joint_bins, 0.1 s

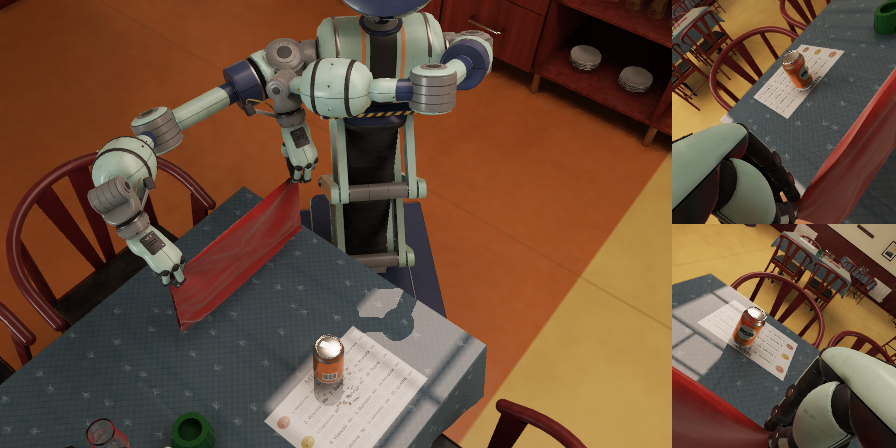R joints 72 64 -44 68 97 -87 -43, 577 -488 220, -1 1 -100, 71 71 0, 0, tips 16 39 125, 24 48 125, 8 50 126, -10 43 56. L joints 116 -23 -89 88 96 -100 135, 314 -226 220, -17 -8 -98, -89 -42 19, 0, tips 16 -43 122, 24 -54 125, 6 -53 124, -10 -43 55. Torso joints 293. Camera 1411 -251 1384, -63 7 -78, 10 99 1

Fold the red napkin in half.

128 128 128 128 128 128 128 0 128 128 128 128 128 128 128 128 128 128 128 128 128 128 128 128 128 128 128 0 128 128 128 128 128 128 128 128 128 128 128 128 128
